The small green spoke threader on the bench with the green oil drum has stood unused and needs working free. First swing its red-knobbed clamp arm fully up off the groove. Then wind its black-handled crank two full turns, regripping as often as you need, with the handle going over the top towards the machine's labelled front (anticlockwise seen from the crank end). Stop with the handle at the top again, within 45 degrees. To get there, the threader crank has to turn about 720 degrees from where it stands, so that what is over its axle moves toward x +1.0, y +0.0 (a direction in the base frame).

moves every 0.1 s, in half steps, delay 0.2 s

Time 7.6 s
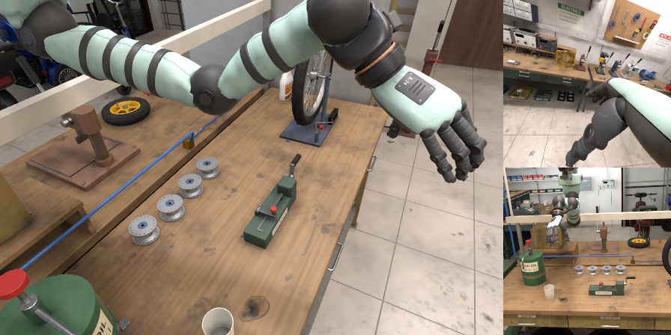C539 R563570345533593516563491423096t515488623i526605624m505606625r484606622l460602603e479566391

R500534500e500534500
R500532500e500532500
R500528500e502526500
R500516500e504514500
hold
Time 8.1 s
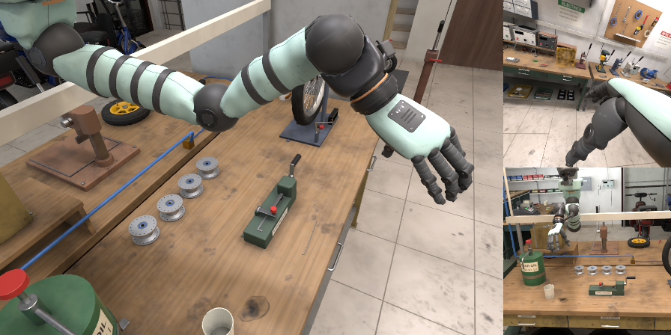C539 R563580345533593516563491423096t515488623i526605624m505606625r484606622l460602603e479576391

hold
hold
hold
R500504502
R505526518t500503501i500497501m500496500r500496500l501497501
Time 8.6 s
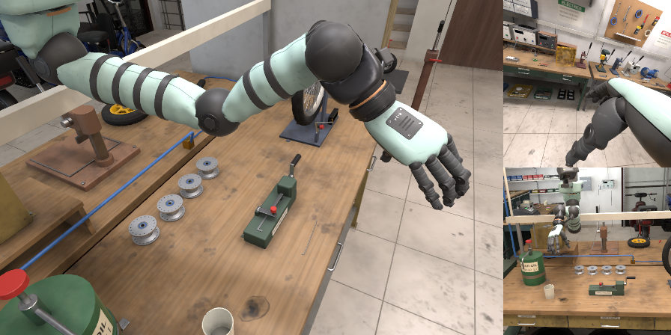C539 R563582345533593516563491423096t515488623i526605624m505606625r484606622l460602603e479578391

R511552535498498502500t500507501i499493501m500493500r501493500l501495503
R510574551496496502500t500510501i499490501m500490500r501490500l502493503
R508582560496496502500t500511500i499490500m500489500r501490500l501494503
R505588566496496502500t500510500i499490500m500489500r501489500l501495502
R503586566494496502500t500510500i499490500m500489500r501489500l501494502
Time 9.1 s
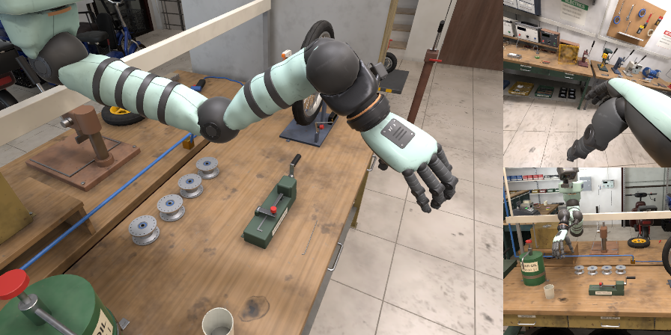C539 R564592352532594515565490424089t515495624i525598626m505600625r485599622l461597606e478587396

R497588568494496502500t500511500i499489500m500489500r501489500l502492502
R491584571496494500500t500511500i499490500m500489500r501490500l502491502
R485582569496494500500t500509500i500497500m500498500r500496500l502492501
R481582570494494500500t500499500m500499500l500498500
R475580572494494498500t499500500i500498500m500498500r500498500l501498500
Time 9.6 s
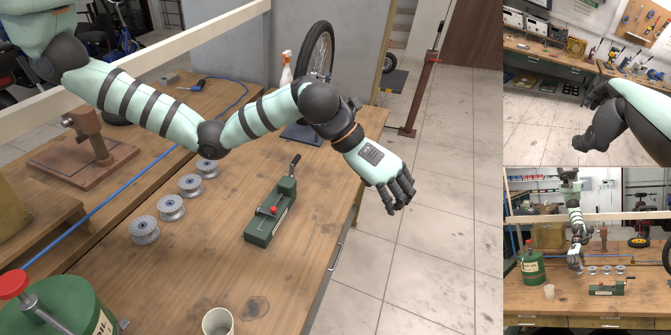C539 R564616371530595512568488428056t515511624i524582626m505582625r486582622l464586609e470607409

R469578572496494498500t500504500i500496500m500498500l501497500
R463576571496494498500t501518498i499490499m500495499
R459572571494492498500t500501500i500499500m500499500l500499500
R451570570494492496500i500502500l500499500
R445566568494492496500
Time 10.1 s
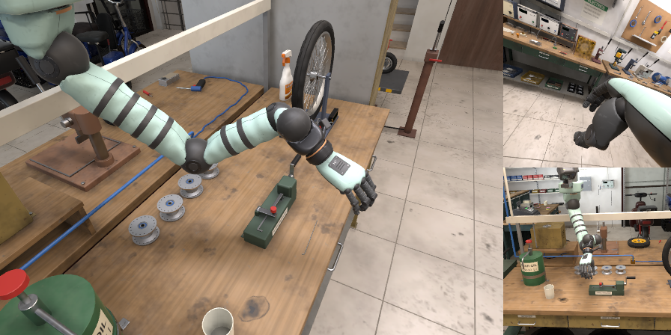C539 R556637390530595509572484432044t515519624i523576626m505579625r486579622l465580610e455627419

R437562567496490496500
R433556567496490494500
R426554563496490494500
R422548560496488494500
R414540554495488492500
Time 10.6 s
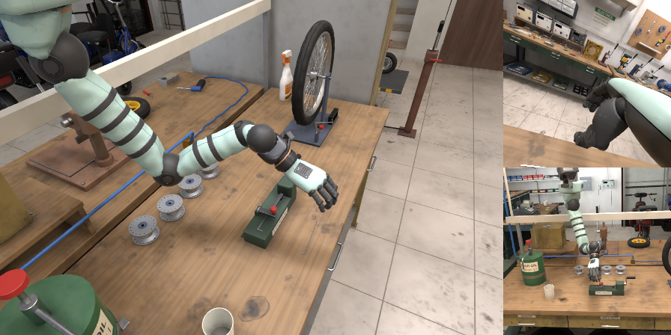C539 R539655408533594506576477440048t515515624i523578626m505578625r486578622l465579610e430643426

R409532553495486492500
R411522546497486492500
R420514538499488492500
R436508527500490494500
R455504517500492496500
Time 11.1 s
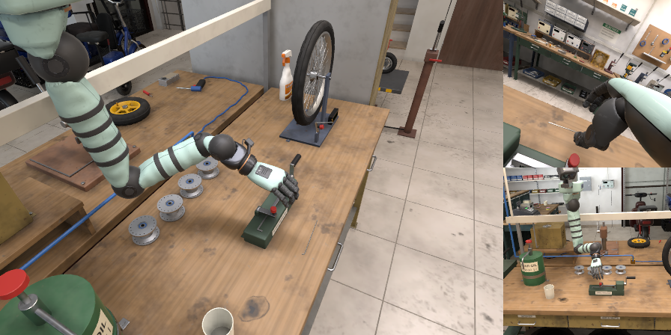C539 R515665423539592507581469450048t515515624i523578626m505578625r486578622l465579610e399651422

R477500510
R492500503500498498500
hold
hold
R508514493t500502500i500498500m500498500r500498500l500499500
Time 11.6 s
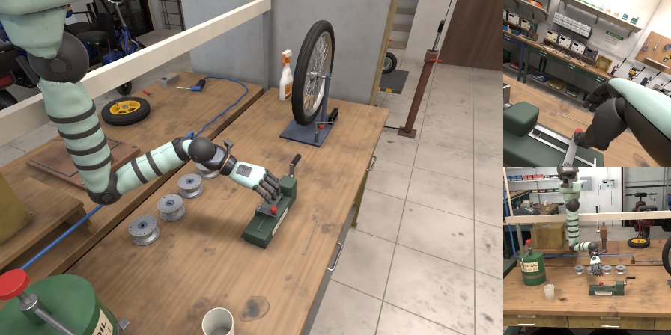C539 R505665427542590508583465455048t515515624i523578626m505578625r486578622l465579610e386651417

R515528485t500505500i499495500m500495500r500495500l501496500
R517540483m500495500
R515548485t500505500i499494500m500495500r500495500l501496500
R509550489502500500500t500504500i499494500m500495500r500495500l501496500
R504544496t500504500i499494500m500495500r500495500l501496500
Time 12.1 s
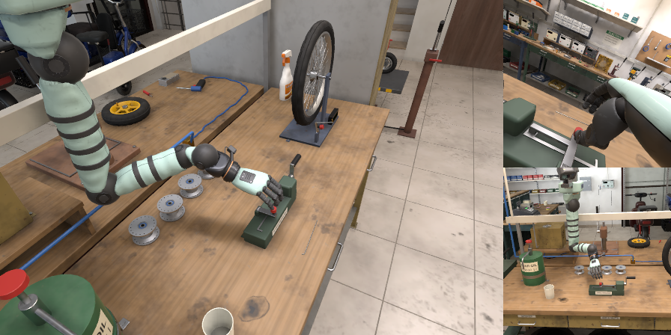C539 R507671424542590508583466456040t515519624i523574626m505574625r487575622l466576610e385651418

R502534500500500500500t500504500i499494500m500495500r500495500l501496500
R500526500t500504500i499494500m500495500r500495500l501495500
R500514500t500504500i499494500m500495500r500495500l501495500
Rt500505500i499494500m500495500r500495500l501495500
Rt500505500i499494500m500495500r500495500l501494500
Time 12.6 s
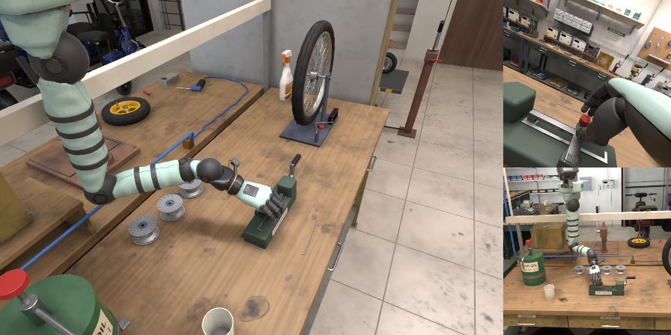C539 R509682423542590509583466455026t515525624i522565626m505567625r487567622l467570610e384651418

Rt500505500i500499499m500495500r500495500l501494500
Rt500505500m500495500r500494500l501494500
Rt500502500i500496499m500499500r501494500l501494500
Rt501508497i499491498m500498498r501494500l501494500
Rt501515495i499487497m500496498
